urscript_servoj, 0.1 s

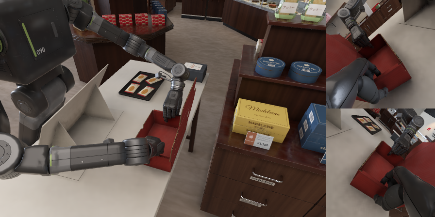R joints 50 33 -65 70 99 -60 -70, 483 -114 853, 1 11 -99, 3 99 11, 10, tips 15 30 124, 16 64 124, 7 46 62, -10 42 57, -22 41 52. L joints 48 29 -56 64 98 -68 -78, 489 121 850, -1 -14 -99, 4 99 -14, 13, tips 15 -26 124, 17 -60 123, 7 -47 61, -10 -42 57, -22 -41 52. Torso joints 390. Base. Camera 667 -560 1470, -22 75 -62, 96 29 1
servoj([0.8773, 0.5713, -1.1273, 1.2290, 1.7318, -1.0424, -1.2255]) # right
rq_move(227) # right
set_thumb([0.015, 0.030, 0.124]) # right
set_index([0.016, 0.064, 0.124]) # right
set_middle([0.007, 0.046, 0.062]) # right
set_ring([-0.010, 0.042, 0.057]) # right
set_little([-0.022, 0.041, 0.052]) # right
servoj([0.8316, 0.5113, -0.9830, 1.1188, 1.7100, -1.1792, -1.3627]) # left
rq_move(222) # left
set_thumb([0.015, -0.026, 0.124]) # left
set_index([0.017, -0.060, 0.123]) # left
set_middle([0.007, -0.047, 0.061]) # left
set_ring([-0.010, -0.042, 0.057]) # left
set_little([-0.022, -0.041, 0.052]) # left
set_torso([0.390])
set_base([0.000, 0.000, 0.0000])

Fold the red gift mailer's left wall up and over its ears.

servoj([0.8761, 0.5666, -1.1289, 1.2186, 1.7320, -1.0444, -1.2311]) # right
rq_move(184) # right
set_thumb([0.015, 0.019, 0.124]) # right
set_index([0.016, 0.075, 0.125]) # right
set_middle([0.006, 0.044, 0.075]) # right
set_ring([-0.010, 0.041, 0.063]) # right
set_little([-0.021, 0.040, 0.057]) # right
servoj([0.8308, 0.5038, -0.9852, 1.0978, 1.7107, -1.1830, -1.3729]) # left
rq_move(191) # left
set_thumb([0.015, -0.018, 0.124]) # left
set_index([0.016, -0.072, 0.125]) # left
set_middle([0.006, -0.043, 0.072]) # left
set_ring([-0.010, -0.042, 0.061]) # left
set_little([-0.022, -0.040, 0.056]) # left
